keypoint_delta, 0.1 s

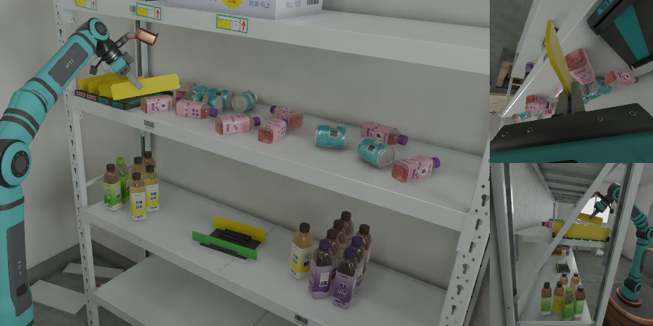R -348 429 1623, 60 78 18, -29 0 96, 3. Base. Camera 1043, 2 40 92, 100 -5 0

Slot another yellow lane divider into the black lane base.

R490504563481506538474506525 B500500500
